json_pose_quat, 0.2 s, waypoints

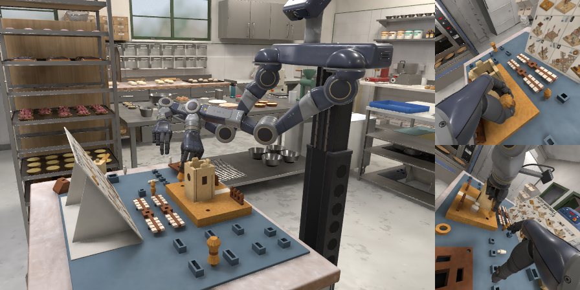R 522 -294 1022, 13 28 -95, 40 86 31, 96, tips 15 -12 123, 23 106 124, 6 106 125, -10 40 66, -21 39 60. L 520 -108 1013, 28 -5 -96, -18 -98 0, 15, tips 14 -31 124, 24 -59 125, 6 -61 125, -10 -43 56, -22 -42 51. Base. Camera 954 981 1448, -45 -85 -28, -88 47 1
{"right": {"position": [0.522, -0.294, 1.022], "rotation": [0.035, 0.214, 0.964, 0.153], "gripper": 0.096, "thumb": [0.015, -0.012, 0.123], "index": [0.023, 0.106, 0.124], "middle": [0.006, 0.106, 0.125], "ring": [-0.010, 0.040, 0.066], "little": [-0.021, 0.039, 0.060]}, "left": {"position": [0.520, -0.108, 1.013], "rotation": [0.013, 0.985, -0.089, 0.144], "gripper": 0.015, "thumb": [0.014, -0.031, 0.124], "index": [0.024, -0.059, 0.125], "middle": [0.006, -0.061, 0.125], "ring": [-0.010, -0.043, 0.056], "little": [-0.022, -0.042, 0.051]}, "base": [0.000, 0.000, 0.000]}

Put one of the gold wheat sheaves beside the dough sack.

{"right": {"ring": [-0.010, 0.041, 0.066]}, "left": {"position": [0.521, -0.109, 1.011], "rotation": [0.008, 0.988, -0.089, 0.122], "gripper": 0.000, "thumb": [0.014, -0.040, 0.121], "index": [0.023, -0.056, 0.124], "middle": [0.006, -0.054, 0.122], "ring": [-0.011, -0.042, 0.056], "little": [-0.021, -0.041, 0.051]}}
